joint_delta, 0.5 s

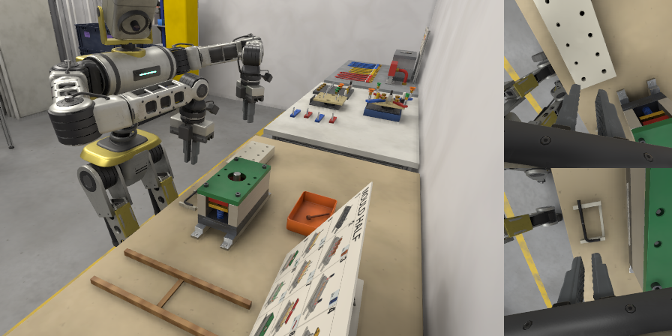R joints 88 38 -83 115 -85 98 -20, 369 -119 1010, -7 -1 -100, 99 12 -7, 12. L joints 105 49 -94 115 -78 92 -57, 389 181 1052, 0 0 -100, 85 -53 0, 22. Torso joints 438. Base. Camera 889 -780 1436, -39 79 -47, 88 47 6

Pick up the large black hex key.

R509438418493478525020500 B500500500
